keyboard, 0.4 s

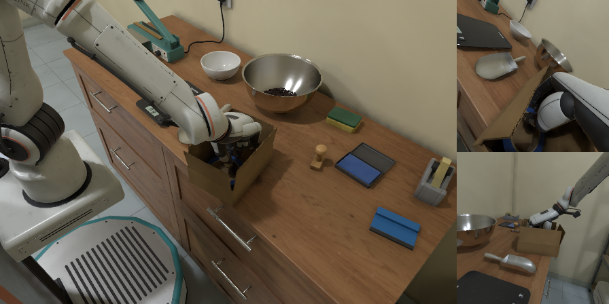R 9 646 621, 9 100 2, 45 -6 89, 8, tips 22 49 177, 35 78 179, 9 79 177, -14 61 80, -31 60 72. Camera 681, 0 71 71, 100 0 0

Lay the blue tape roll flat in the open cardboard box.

> f3 z3 thumb -7 -33 11 index 4 18 6 middle 2 14 7
